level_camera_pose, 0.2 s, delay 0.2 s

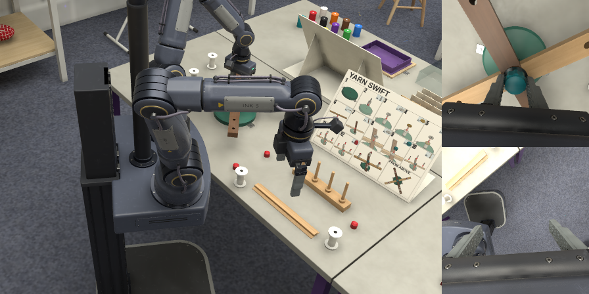R 217 846 882, 0 100 0, 18 0 -98, 110. L 141 1131 1640, 0 100 0, -81 0 58, 35. Base. Camera 1260, 5 66 75, 100 -7 0
R554711470500600500518500402110 L535783660500600500419500558035 B500500500

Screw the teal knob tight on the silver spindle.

L535783660500600501449499586046
